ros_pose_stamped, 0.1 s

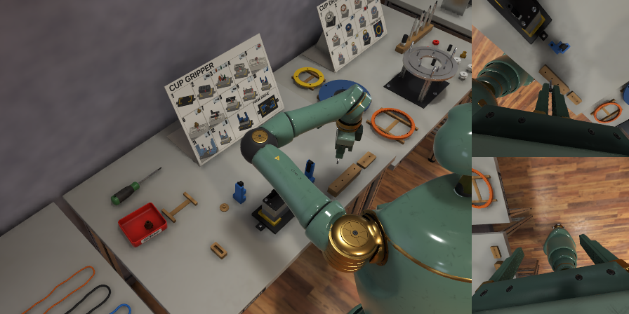R 330 -359 233, 0 0 -100, -77 -64 0, 110. L 436 75 177, 1 -1 -100, 89 -46 2, 8. Base. Camera -325 598 1184, 62 -17 -76, -26 -97 0
right_pose: {position: {x: 0.3298, y: -0.3595, z: 0.2325}, orientation: {x: -0.907, y: 0.422, z: 0.002, w: 0.001}}
right_gripper: {position: 0.1100}
left_pose: {position: {x: 0.4362, y: 0.0752, z: 0.1772}, orientation: {x: 0.854, y: 0.521, z: 0.003, w: 0.008}}
left_gripper: {position: 0.0079}
base: {forward: 0.0000, left: 0.0000, turn_left: 0.000}

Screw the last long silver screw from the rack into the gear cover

right_pose: {position: {x: 0.3299, y: -0.3596, z: 0.2326}, orientation: {x: -0.907, y: 0.422, z: 0.002, w: 0.000}}
left_pose: {position: {x: 0.4174, y: 0.1299, z: 0.1763}, orientation: {x: 0.807, y: 0.590, z: -0.001, w: -0.001}}
left_gripper: {position: 0.0000}
base: {forward: -0.0001, left: 0.0000, turn_left: 0.000}
